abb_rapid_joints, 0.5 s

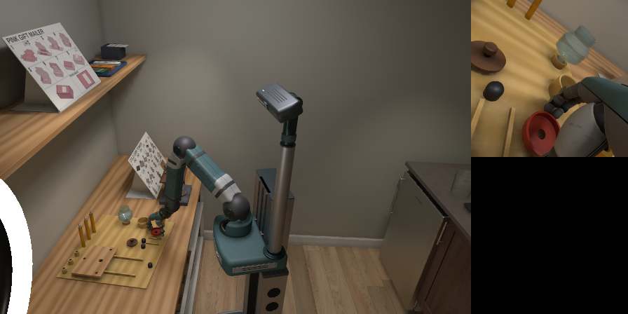R joints 47 49 122 -28 0, 402 -343 30, 0 0 -100, 68 -73 0, 71, tips 15 4 125, 24 90 126, 7 90 126. Torso joints 706. Base. Camera 357 1150 1252, -21 -86 -47, -98 22 4
MoveAbsJ [46.9,49.2,122.1,-28.0,0.1], vmax, fine, tool0;
g_MoveTo 71.2;
Set_thumb [14.5,3.7,124.6];
Set_index [24.3,89.7,125.6];
Set_middle [6.7,90.1,125.5];
Set_torso [706.3];
Set_base [0.0,0.0,0.0];

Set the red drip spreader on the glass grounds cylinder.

MoveAbsJ [46.9,49.2,122.1,-28.1,0.1], vmax, fine, tool0;
g_MoveTo 59.9;
Set_thumb [14.9,9.5,124.6];
Set_index [24.2,83.8,125.6];
Set_middle [6.7,82.7,125.5];
